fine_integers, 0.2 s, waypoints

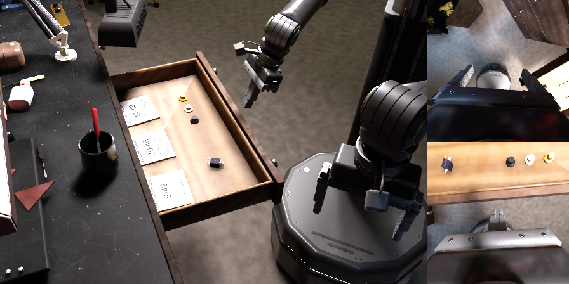R 198 -339 59, 25 -26 -93, -71 -71 0, 0. L 600 -13 245, 0 0 -100, 0 -100 0, 110. Camera 1065 -46 807, -65 -29 -70, -41 91 0
19793,-33852,5910,27296,-11299,5109,0,60004,-1342,24486,-31397,-13,37,11000

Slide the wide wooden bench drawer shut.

19644,-33923,4728,27253,-11320,5265,183,59998,-1348,24493,-31407,-9,17,11000
